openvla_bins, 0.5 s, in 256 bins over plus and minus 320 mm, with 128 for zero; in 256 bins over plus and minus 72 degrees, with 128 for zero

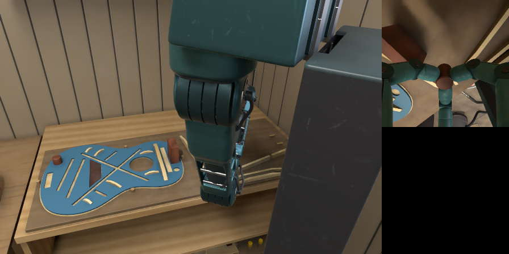R 114 66 979, 3 83 56, 49 48 -73, 16, tips 0 -17 136, 13 8 136, -14 8 136. Base. Camera 665, 0 -85 -52

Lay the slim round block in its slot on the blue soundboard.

86 141 120 128 76 93 2 128 128 128 128 128 128 128 128 128 128 128 128
